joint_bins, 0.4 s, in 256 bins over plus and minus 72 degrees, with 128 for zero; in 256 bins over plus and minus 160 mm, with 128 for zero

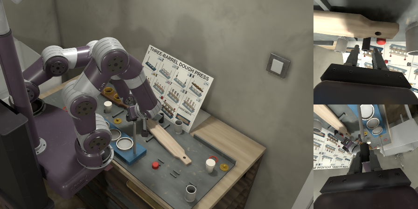R joints 26 -10 37 131 -109 -48 30, 322 -144 280, 33 62 -71, -88 47 0, 25. L joints -28 56 23 82 0 -26 1, 563 -82 72, 62 -33 -71, 46 89 -1, 40. Torso joints 772. Base. Camera -467 -836 1226, 61 45 -65, 62 -78 4

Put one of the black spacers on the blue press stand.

128 128 128 128 128 128 128 55 128 129 128 127 127 127 128 99 128 128 128 128
